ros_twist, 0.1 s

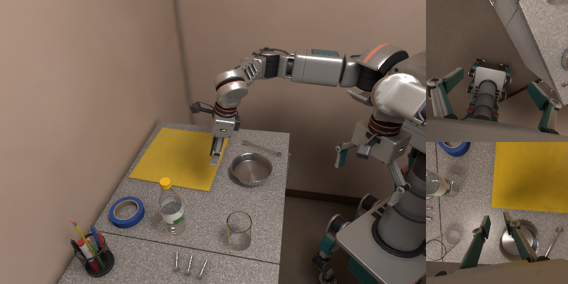R 645 -388 151, 19 -14 -97, -52 -85 2, 34. L 419 -14 211, 0 0 -100, 0 -100 0, 144. Camera 991 261 817, -36 -68 -64, -85 52 -7

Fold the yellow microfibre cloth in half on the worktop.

right_twist: {linear: {x: 0.062, y: -0.016, z: -0.018}, angular: {x: 0.08, y: -0.07, z: -0.58}}
right_gripper: {position: 0.034}
left_twist: {linear: {x: 0.000, y: 0.000, z: 0.000}, angular: {x: 0.00, y: 0.00, z: 0.00}}
left_gripper: {position: 0.144}
